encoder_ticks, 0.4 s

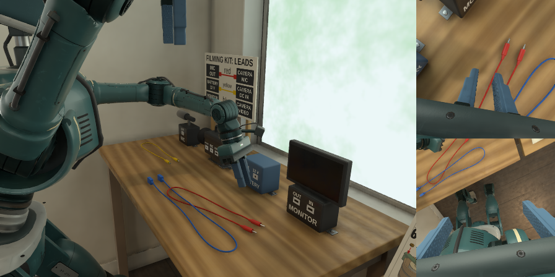R joints 148 33 -96 89 -40 115 -115, 322 -144 498, 0 0 -100, 0 -100 0, 110. L joints 86 20 -92 83 82 -67 14, 543 1 101, 21 -26 -94, -77 -63 0, 23. Torso joints 345. Base. Camera 204 -775 501, 27 91 -31, 96 -28 0
3727,2421,957,3058,1597,3351,740,110,3027,2273,999,2995,2981,1289,2209,23,345,0,0,2048

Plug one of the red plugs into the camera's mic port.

3730,2416,959,3045,1599,3358,737,110,2999,2137,983,2847,2995,1322,2121,23,340,0,0,2048
